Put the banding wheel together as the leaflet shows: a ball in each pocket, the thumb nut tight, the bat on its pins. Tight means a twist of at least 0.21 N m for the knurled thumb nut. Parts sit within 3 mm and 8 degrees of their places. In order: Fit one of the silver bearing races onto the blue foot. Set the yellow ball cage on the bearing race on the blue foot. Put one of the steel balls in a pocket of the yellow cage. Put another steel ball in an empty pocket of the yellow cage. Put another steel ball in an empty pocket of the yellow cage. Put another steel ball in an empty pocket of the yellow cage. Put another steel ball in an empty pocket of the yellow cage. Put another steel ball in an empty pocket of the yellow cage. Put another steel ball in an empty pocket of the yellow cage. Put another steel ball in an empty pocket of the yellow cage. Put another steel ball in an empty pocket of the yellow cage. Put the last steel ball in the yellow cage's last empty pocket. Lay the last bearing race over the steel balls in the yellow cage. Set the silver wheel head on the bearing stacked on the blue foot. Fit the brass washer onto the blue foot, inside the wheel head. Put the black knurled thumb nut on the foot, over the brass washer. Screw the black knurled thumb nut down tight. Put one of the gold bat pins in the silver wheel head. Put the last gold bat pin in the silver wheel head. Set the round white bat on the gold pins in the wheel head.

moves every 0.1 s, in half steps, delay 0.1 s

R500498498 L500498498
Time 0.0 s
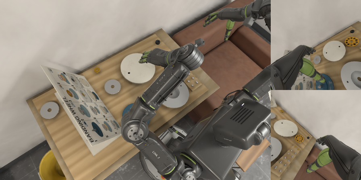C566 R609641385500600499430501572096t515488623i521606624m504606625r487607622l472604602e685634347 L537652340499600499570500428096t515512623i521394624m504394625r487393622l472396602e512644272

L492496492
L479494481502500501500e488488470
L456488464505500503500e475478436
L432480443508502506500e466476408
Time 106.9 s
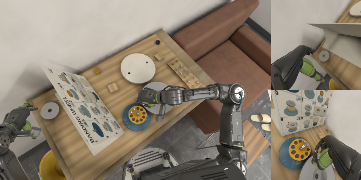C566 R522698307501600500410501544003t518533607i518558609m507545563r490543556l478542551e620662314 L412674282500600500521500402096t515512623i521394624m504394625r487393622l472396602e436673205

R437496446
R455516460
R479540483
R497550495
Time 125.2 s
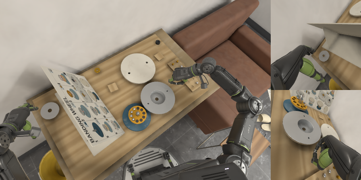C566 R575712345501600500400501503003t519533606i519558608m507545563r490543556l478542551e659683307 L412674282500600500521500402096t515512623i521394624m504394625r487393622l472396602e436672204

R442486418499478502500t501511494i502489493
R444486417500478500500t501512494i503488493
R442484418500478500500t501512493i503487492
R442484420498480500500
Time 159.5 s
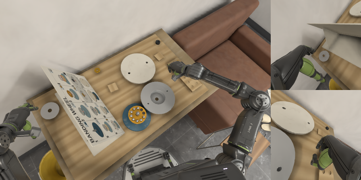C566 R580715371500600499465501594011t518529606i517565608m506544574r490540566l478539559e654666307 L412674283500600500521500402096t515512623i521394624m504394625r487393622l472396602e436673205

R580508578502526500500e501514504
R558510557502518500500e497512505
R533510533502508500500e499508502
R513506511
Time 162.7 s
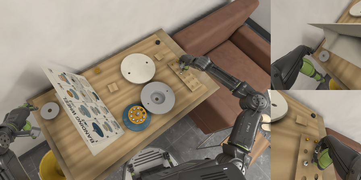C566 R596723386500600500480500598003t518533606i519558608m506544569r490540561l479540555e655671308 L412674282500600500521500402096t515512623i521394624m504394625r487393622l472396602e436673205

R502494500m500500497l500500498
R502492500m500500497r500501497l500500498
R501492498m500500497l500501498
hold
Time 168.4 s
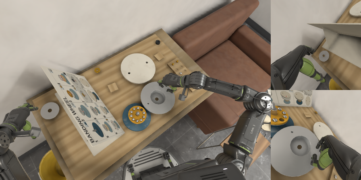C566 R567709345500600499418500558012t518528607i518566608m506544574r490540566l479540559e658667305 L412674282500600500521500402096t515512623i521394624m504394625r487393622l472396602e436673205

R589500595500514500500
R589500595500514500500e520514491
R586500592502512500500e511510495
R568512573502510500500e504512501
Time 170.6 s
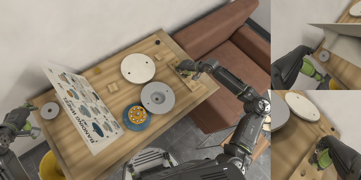C566 R593723373500600500427500568010t518529607i518565608m506544574r490540566l479540560e664677304 L412674283500600500521500402096t515512623i521394624m504394625r487393622l472396602e436673205

Ri500495500
Rt500501500i500495500
R502498500t499497500i500495500
Rt500499499i500498499
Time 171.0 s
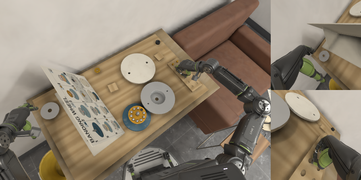C566 R593723373500600500427500568006t517531607i518558608m506544574r490540566l479540560e664677304 L412674283500600500521500402096t515512623i521394624m504394625r487393622l472396602e436673205

Rt501506496i501495496m500500498r500500498l500500498
Rt502512494i502491494m500500497r500500497
Rt501512494i502490494m500500497r500500497l500500497
Rt501513494i503488493m500500497r500500497
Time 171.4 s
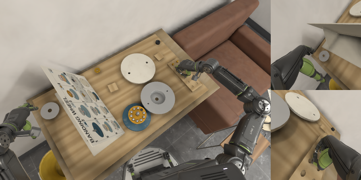C566 R593723373500600500427500568004t518533606i518559607m507544571r490540563l479540557e664677304 L412674283500600500521500402096t515512623i521394624m504394625r487393622l472396602e436673205

Ri503487493m500500497r500500497l501500498
Rm500500497r500500497l501501498
R501494498m500500497r500500497l501501498
R501478498t503510495i493491495m500500497l500500498
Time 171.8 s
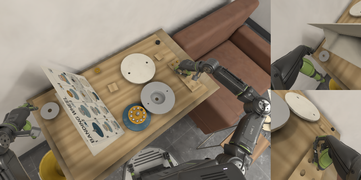C566 R593722373500600500427500568001t516534606i527556608m507544567r491540560l479541554e664677304 L412674283500600500521500402096t515512623i521394624m504394625r487393622l472396602e436673205

R499462496t504506497i493494496m500500497r500501497l500500498
R488448485500494500500t504504498i494494496m500500497l500500498
R471444466500488500500i499493496m500500497l500501498e492474500
R447460446500478500500m500501498r499501499e490476501
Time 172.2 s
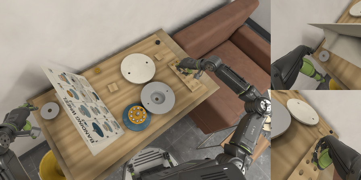C566 R588712368500600500422500563003t520533607i519558608m507544563r491541557l479541552e663673303 L412674283500600500521500402096t515512623i521394624m504394625r487393622l472396602e436673205

R433482431500470500500e487488505
R427494426500468500500t500506497r499501499l500501499e480494511
R425494424500468500500r500502499e478494512
R425494424500468500500i501493496e471496516
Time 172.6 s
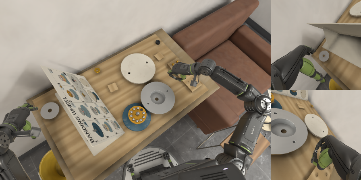C566 R573710354501600500411500545003t520533606i519558608m507545563r490542556l478542551e659670305 L412674283500600500521500402096t515512623i521394624m504394625r487393622l472396602e436673205

R427494424498468500500e467494517
R427494424498466500500t500507497e465490515
R427494424500466502500i501492496
R427494424500468502500t500507496
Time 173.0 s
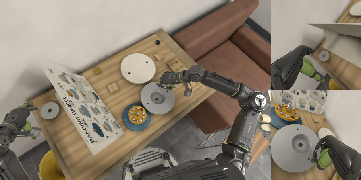C566 R554709335500600500402500518003t519533606i518558608m507545563r490543556l478542551e650669309 L412674282500600500521500402096t515512623i521394624m504394625r487393622l472396602e436673205

R427494424498468500500t500508496
R426494422498466500500i502492495e439490518
R427494424500468500500
R430494427500470500500i502491495
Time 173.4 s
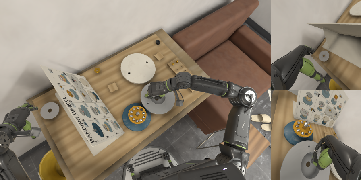C566 R539708321501600500400501496003t519533606i519558608m507545563r490543556l478542551e637667313 L412674283500600500521500402096t515512623i521394624m504394625r487393622l472396602e436673205

R433496431499470502500t500509496
R449498447499478502500
R471502468500488500500t500509495
R488502485t500510495i501490494
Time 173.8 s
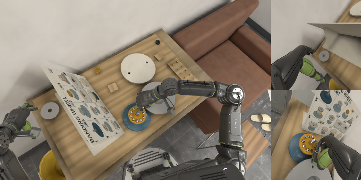C566 R527709309501600500402501479003t519533606i519558608m507545563r490543556l478542551e625667315 L412674282500600500521500402096t515512623i521394624m504394625r487393622l472396602e436673205

R499500494e496494499
R503498497500500502500i502489494
Rt501511494
Ri503489493
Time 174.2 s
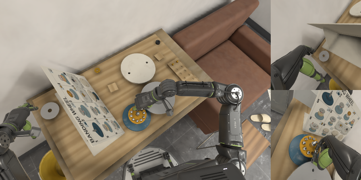C566 R527709308500600500402500479003t519533607i518558608m507545563r490543556l478542551e625666315 L412674283500600500521500402096t515512623i521394624m504394625r487393622l472396602e436673205

hold
R502500501t501512494i502488493
R504504499i499487492
R505512495t501512494
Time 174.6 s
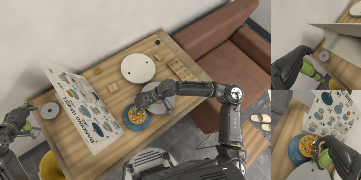C566 R526709309499600500402499479003t518534606i524557608m507545563r490543556l478542551e625667315 L412674283500600500521499402096t515512623i521394624m504394625r487393622l472396602e436673205

R505516495
R502512500t502509495i501490494
Rt500503498i501496498
Rt499499500i501501500
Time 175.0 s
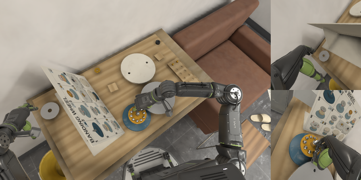C566 R527712309500600500402500479003t519533606i520558608m507545563r490543556l478542551e625668315 L412674282500600500521500402096t515512623i521394624m504394625r487393622l472396602e436673205

Rt499497500i501503500
R504498499t499495501i501505500
Rt500494501i500506499m500499505r500498504l500498504
Rt500498500i498504500m500499506r500499503l501497504
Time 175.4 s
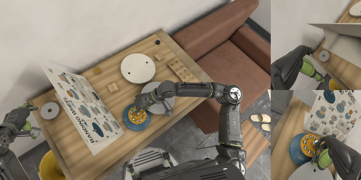C566 R527712309500600500402500479011t518528607i521563608m507545564r490543557l478541552e625668315 L412674282500600500521500402096t515512623i521394624m504394625r487393622l472396602e436673205

Ri498502500m500500506r500498506l500499504
R502496500i498500500m500500506l500500502
R502484500m500500505l500500502
R501472498r500500502
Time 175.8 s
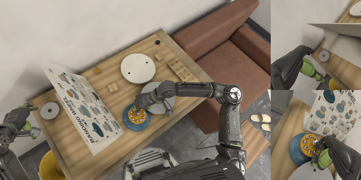C566 R527711309500600500402500479011t518528607i518565608m507544572r490541562l478540556e625668315 L412674283500600500521500402096t515512623i521394624m504394625r487393622l472396602e436673205

R503468497m500500502r500500502l500500502
R509468502i500501500r500500502
R533476516r500500502l500500502
R562484532500502500500r500500502e552498493
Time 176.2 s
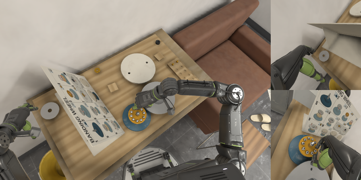C566 R529705310500600500402500479012t518528607i518566608m507544574r490540565l478540558e627666315 L412674282500600500521500402096t515512623i521394624m504394625r487393622l472396602e436673205

R585492542
R599498549500504500500
R604502552l501499501
R600504551500502498500e575518479
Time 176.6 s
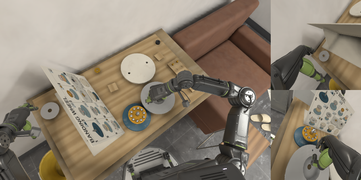C566 R550704321500600500402500481012t518528607i518566608m507544574r490540566l478539559e645670312 L412674283500600500521500402096t515512623i521394624m504394625r487393622l472396602e436673206

R591502547500502498500
R578500540500502500500
R556502527500502500500
R535500516
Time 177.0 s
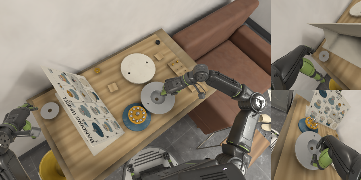C566 R566705329499600500401499483012t518528607i518566608m507544574r490540566l479539560e657674307 L412674282500600500521500402096t515512623i521394624m504394625r487393622l472396602e436673205

R516498506
hold
R502498500
hold
hold
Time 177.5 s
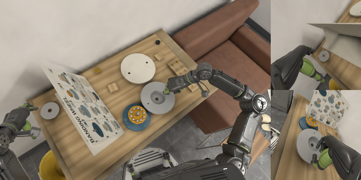C566 R568705331500600500401500483012t518528607i518566608m507544574r490540566l479539560e657674307 L412674282500600500521500402096t515512623i521394624m504394625r487393622l472396602e436673205

hold
Rt500497504i499504506
Rt500487514i497516515
Rt499475517i497530516
Rt499467511i499532507
Rt500474503
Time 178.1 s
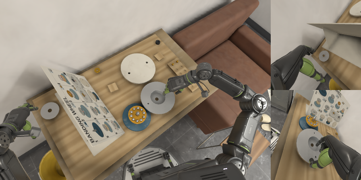C566 R568705331500600500401500483052t517503624i515597625m507544574r490540566l479539560e657674307 L412674282500600500521500402096t515512623i521394624m504394625r487393622l472396602e436673205

Rt498486499i501509498
Rt498494499
hold
hold
hold
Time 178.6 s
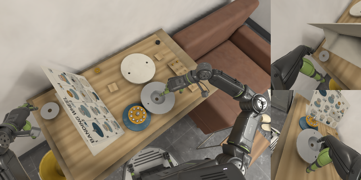C566 R568705331500600500401500483072t515488623i515606623m507544574r490540566l479539560e657674307 L412674282500600500521500402096t515512623i521394624m504394625r487393622l472396602e436673205

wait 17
R509512502
R516524504
R520534505
R522538505e518512491
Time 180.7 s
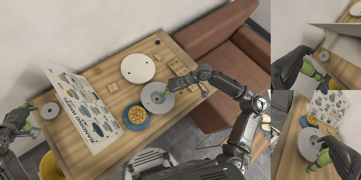C566 R571710331500600500401500483072t515488623i515606623m507544574r490540566l479539560e659677306 L412674282500600500521500402096t515512623i521394624m504394625r487393622l472396602e436673205

R517536504
R513530501
R515520500
R521506503
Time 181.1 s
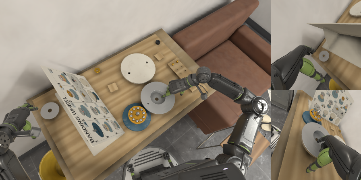C566 R574717332500600500401500483072t515488623i515606623m507544574r490540566l479539560e662679305 L412674282500600500521500402096t515512623i521394624m504394625r487393622l472396602e436673205

R528500503
R532498504
R539498506
R545498507i500493503
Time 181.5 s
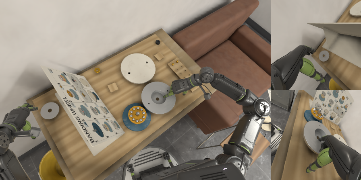C566 R579717333500600500401500483075t515488623i516612621m507544574r490540566l479539560e666680302 L412675282500600500521500402096t515512623i521394624m504394625r487393622l472396602e436673205

R547500506i500491504
R545500507i500489504
R543500507i500487505
R546502509i500486505
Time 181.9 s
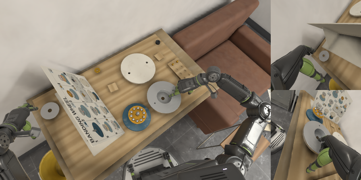C566 R588716334499600500401499483072t515488623i515606623m507544574r490540566l479539560e671681299 L412674282500600500521500402096t515512623i521394624m504394625r487393622l472396602e436673205

R539502506
R530500505
R513492501i500494502e501490498
R500480498
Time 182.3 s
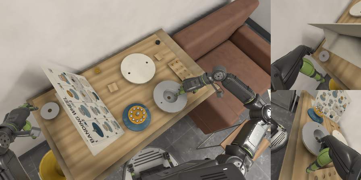C566 R593716335499600500401499483070t515488623i515603625m507544574r490540566l479539560e673681297 L412674282500600500521500402096t515512623i521394624m504394625r487393622l472396602e436673206

R496458499
R500440498i500499500
R500442498i500504499
R501458498i500507498
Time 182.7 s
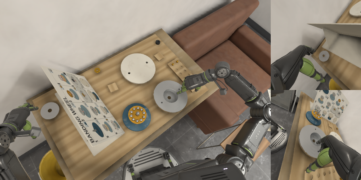C566 R592705335500600500401500483068t515488623i515598626m507544574r490540566l479539560e671678298 L412674283500600500521500402096t515512623i521394624m504394625r487393622l472396602e436673206

R502478500
R502492500
hold
hold
L500510508
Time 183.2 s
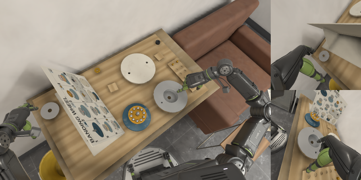C566 R592703335500600500401500483071t515488623i515605624m507544574r490540566l479539560e671677298 L412674282500600500521500402096t515512623i521394624m504394625r487393622l472396602e436673205

L497528521
L494552539500502500500
L489570554
L487582563500504500500
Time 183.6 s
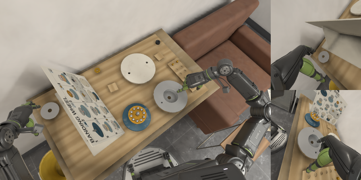C566 R592703335500600500401500483071t515488623i515605624m507544574r490540566l479539560e671677298 L411683289500600499520499402096t515512623i521394624m504394625r487393622l472396602e436676208

L488584565
L487582561502502501500
L488576559502502501500e502510531
L493558543
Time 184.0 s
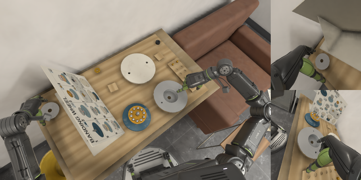C566 R592703336500600500401500483071t515488623i515605624m507544574r490540566l479539560e671677298 L408702303501600499517499402096t515512623i521394624m504394625r487393622l472396602e436679215

L496534526
L499514513
hold
L502496500500502502500
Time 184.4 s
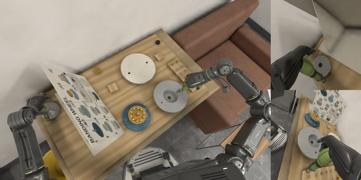C566 R592703335500600500401500483071t515488623i515605624m507544574r490540566l479539560e671677298 L407709309500600500517500401096t515512623i521394624m504394625r487393622l472396602e436680217

hold
hold
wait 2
L501496496
L503496495
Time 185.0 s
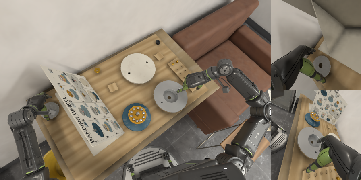C566 R592703336500600500401500483071t515488623i515605624m507544574r490540566l479539560e671677298 L407709309500600500516500401096t515512623i521394624m504394625r487393622l472396602e436680217

hold
hold
hold
L498512499
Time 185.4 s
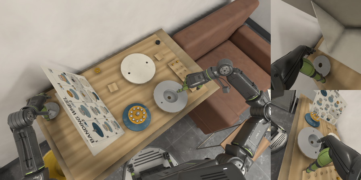C566 R592703335500600500401500483071t515488623i515605624m507544574r490540566l479539560e671677298 L407709308500600500516500401096t515512623i521394624m504394625r487393622l472396602e436680217

L493526498
L493534496
L495536495
L497532497
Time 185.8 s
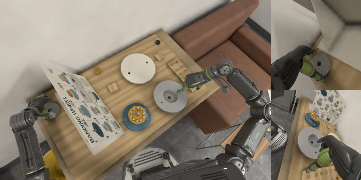C566 R592703336500600500401500483071t515488623i515605624m507544574r490540566l479539560e671677298 L405717308500600500516500401096t515512623i521394624m504394625r487393622l472396602e436683216

L500524498
L502514500
L502506500
hold
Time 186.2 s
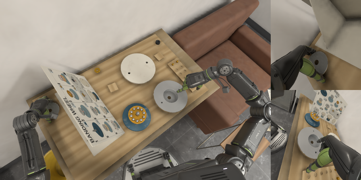C566 R592703335500600500401500483071t515488623i515605624m507544574r490540566l479539560e671677298 L405721308500600500516500401096t515512623i521394624m504394625r487393622l472396602e436684215

hold
Lt500496501i500505501m500505500r500505500l500503502
hold
Lt500496501i500507501m500505500r500505500l500503502
Lt500493500i500501500m500505500r500505500l500504502
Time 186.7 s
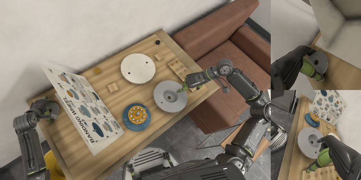C566 R592703336500600500401500483071t515488623i515605624m507544574r490540566l479539560e671677298 L405721308500600500516500401094t515508624i521399625m504399625r488398622l472399604e436684215

Lm500505500r500505500
Lt500499500i500502500m500501500r500506500l500505502
Lt500489503i500509502m500503501
Lt500477503i499514502m500507500
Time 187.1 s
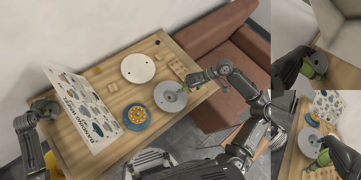C566 R592703335500600500401500483071t515488623i515605624m507544574r490540566l479539560e671677298 L405721308500600500516500401092t516507624i521400625m504400625r488404622l472404606e436684215

Lt500467502i499517502m500509500
Lr500505500
Li499517502m500509500
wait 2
L501484498
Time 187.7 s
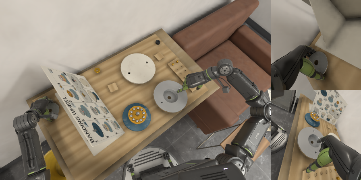C566 R592703335500600500401500483071t515488623i515605624m507544574r490540566l479539560e671677298 L405721308500600500516500401088t516505625i521401625m503401625r487406621l472405607e436684215

L501470498
L502454493
L503446489
L501450487
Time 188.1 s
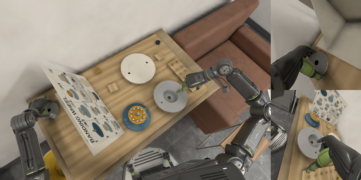C566 R592703336500600500401500483071t515488623i515605624m507544574r490540566l479539560e671677298 L405715307500600500516500401088t516504625i521401625m503401625r487406621l472405607e436682215

L501460487t498469501
L502476493
hold
hold
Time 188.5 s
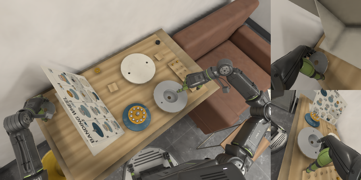C566 R592703336500600500401500483071t515488623i515605624m507544574r490540566l479539560e671677298 L405708305500600500516500401088t514504625i521401625m503401625r487406621l472405607e436681215

hold
B500499501
B496493507
L503494497 B490482519
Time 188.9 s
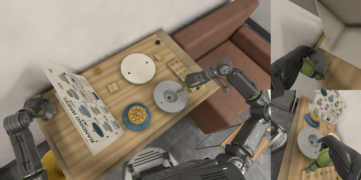C566 R592703336500600500402500482071t515488623i515605624m507544574r490540566l479539560e671677299 L405709304500600500517500401088t514504625i521401625m503400625r487406621l472405607e437681214

B485470532
B480459542
B476451548
Lt501470501m501510501r501505501 B475448552
